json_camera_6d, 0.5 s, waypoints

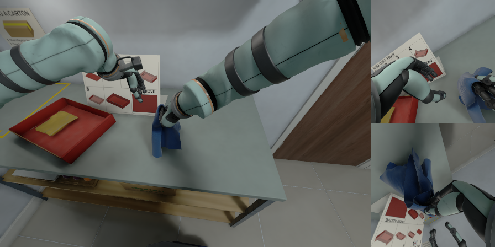R -64 -44 454, -35 -42 84, -52 83 20, 0, tips 13 32 106, 20 41 105, 6 41 107. L -140 -91 447, 22 68 70, 9 70 -71, 36, tips 13 -15 104, 18 -64 105, 4 -64 105. Base. Head 8 36. Camera 1312, -3 -68 -73
{"right": {"position": [-0.064, -0.044, 0.454], "rotation": [0.780, 0.362, 0.510, -0.517, 0.832, 0.199], "gripper": 0.000, "thumb": [0.013, 0.032, 0.106], "index": [0.020, 0.041, 0.105], "middle": [0.006, 0.041, 0.107]}, "left": {"position": [-0.140, -0.091, 0.447], "rotation": [0.972, -0.215, -0.094, 0.086, 0.698, -0.711], "gripper": 0.036, "thumb": [0.013, -0.015, 0.104], "index": [0.018, -0.064, 0.105], "middle": [0.004, -0.064, 0.105]}, "base": [0.000, 0.000, 0.000], "head": [0.138, 0.629]}

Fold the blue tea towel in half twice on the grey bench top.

{"right": {"position": [-0.043, -0.066, 0.437], "rotation": [0.890, 0.192, 0.414, -0.328, 0.900, 0.287], "gripper": 0.000, "thumb": [0.015, 0.057, 0.096], "index": [0.016, 0.028, 0.099], "middle": [0.004, 0.032, 0.102]}, "left": {"position": [-0.175, -0.094, 0.453], "rotation": [0.951, -0.181, -0.252, -0.047, 0.719, -0.693], "gripper": 0.036, "thumb": [0.012, -0.015, 0.104], "index": [0.018, -0.063, 0.106], "middle": [0.004, -0.063, 0.105]}, "base": [0.000, 0.000, 0.000], "head": [0.138, 0.629]}
